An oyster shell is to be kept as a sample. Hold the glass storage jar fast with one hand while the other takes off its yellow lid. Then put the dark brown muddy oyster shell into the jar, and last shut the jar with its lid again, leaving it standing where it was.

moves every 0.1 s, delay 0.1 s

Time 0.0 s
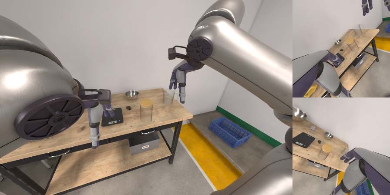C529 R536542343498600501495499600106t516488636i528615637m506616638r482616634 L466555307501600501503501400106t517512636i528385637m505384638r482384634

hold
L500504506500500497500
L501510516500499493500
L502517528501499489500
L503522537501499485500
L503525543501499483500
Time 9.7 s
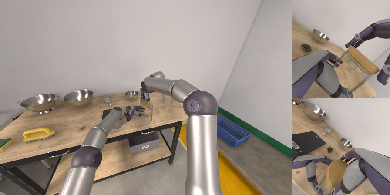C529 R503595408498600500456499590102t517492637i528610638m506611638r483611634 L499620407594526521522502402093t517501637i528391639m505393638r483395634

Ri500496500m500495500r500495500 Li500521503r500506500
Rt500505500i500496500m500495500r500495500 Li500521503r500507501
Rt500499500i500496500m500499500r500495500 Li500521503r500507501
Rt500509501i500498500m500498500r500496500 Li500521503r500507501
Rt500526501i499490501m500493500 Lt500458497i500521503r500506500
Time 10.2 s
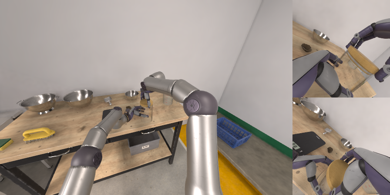C529 R503595408498600500456499590095t517496637i528606638m506608638r483604634 L499620407594526521522502402093t517501637i528391639m506393638r483395634

Rt501541499i499481502m500488500 Li500521503r500506500
Rt502544497i498477502m500486500 Li500521503r500506500
R500500501t502543496i498476501m500484499r500498500 Li500521503r500507501
Ri498476501 Li500521503r500507501
Ri498476501 Li500521503r500507501
Ri498476501 Li500521503r500506501
Ri498476501r500494500 Li500521503r500506500
Li500521503r500506500
R500500500 Li500521503r500506500
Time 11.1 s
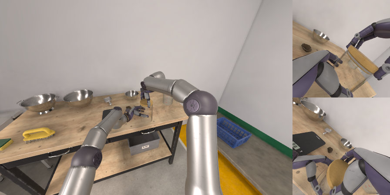C529 R503594408498600500456499590090t517499637i527605638m506607638r484601634 L499620407594526521522501402093t517501637i528391639m505392638r483395634

R500496500r500498500 Lt501458497i500521503r500507501
R500491500 Li500521503r500507501
R500485500 Li500521503r500507501
R502481501 Li500521503r500506500
R513477501501499500500 Li500521503r500506500
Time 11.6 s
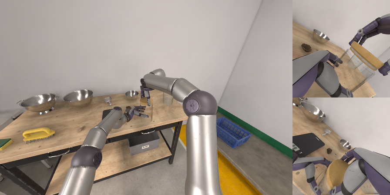C529 R504587408498600500456499590090t517500637i527605638m505607638r484601634 L499620407594526521522502402093t517501637i528391639m506392638r483395634

R527475502504497500500 Li500521503r500506500
R541478503506496500500 Li500521503r500507501
R549486504507495500500 Li500521503r500507501
R551497505506495500500 Li500520503r500507501
R547509507505496500500 Li500520503r500506501
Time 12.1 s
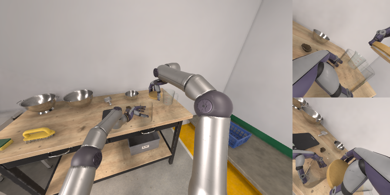C529 R525580410497599510449490586090t517500637i527605638m506607638r484601634 L499620407594526521522502402093t517501637i528391639m506392638r483395634

R536526509502497499500 Li500520503r499506501
R521541510498499499500 Li500520503r499506500
R508550511496500500500 Li500521503r499506500
R502553510495501500500 Li500520503r499506500
R499552509495501499500 Li500520503r499507501
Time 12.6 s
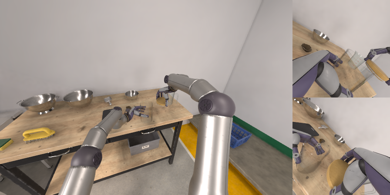C529 R535602416497600507447493585090t517500637i527605638m505607638r484601634 L499620407594526521522502402093t517501637i528391639m506392638r483395634

R499551509495501499500 Li500520503r499507501
R499549508495501500500 Li500520503r499507501
R499544506496501500500 Li500520503r499506500
R499539503 Li500520503r499506500
R500530500 Li500520503r499506501
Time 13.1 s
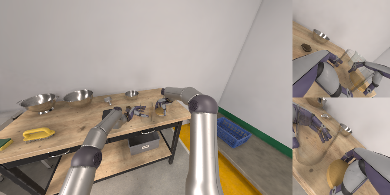C529 R535629419498600499449500586090t517500637i527605638m505607638r484601634 L499620407594526521522502402093t517501637i528391639m506392638r483395634

R500521500 Li500520503r499507501
R500513500 Li500520503r499507501
R500506500 Li500520503r499506500
Li500520503r499506500
Li500520503r499506500
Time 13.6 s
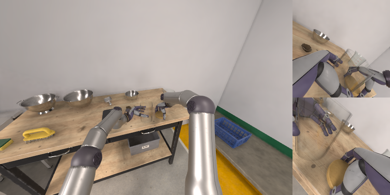C529 R535633419498600500449499586091t517499637i527606638m506608638r484601634 L499620407594526521522502402093t517501637i528391639m506392638r483395634

Li500520503r499507501
Rt501532499i499482501m500488500 Li500520503r499507501
Rt500511501i500494501m500496500r500499500 Li500520503r499507501
R500501500t500499500i500501500m500501500r500501500 L500499500i500520503r499507501
R500500500t500499500i500501500m500501500r500502500 L499491499i500520503r499506501
Rt500499500i500502500m500502500r500502500 L496482497500500501500i500520503r499506501
R500499500t500499500i500502500m500502500r500503500 L486480491499500502500t503458497i500520502r499506501
R500497500t500494500i500504500m500506500r499507500 L476484484498500504500i500519502m500516500r499506500
R499487500t500491499i500505500m500506500r499512500 L466485478498499506500t505459497i500519502r499505500
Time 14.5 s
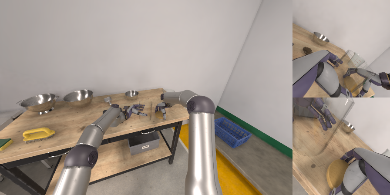C529 R535633419498600499449500586100t517494637i528610638m505612638r483606634 L493613403593530521522501402092t515500637i528392639m505392638r483395634

R499476500i500505499 L461485474498499507500i500519503r499505500
R494468503499504501500t500497499 L458487473498499507500i500519503r499506500
R488464505497509501500 L459487473498500507500i500519503r499506500
R481467507496513501500 L458488473497500506500i500520503r499506501
R477474509496515502500 L457489473497499507500i500520503r499507501
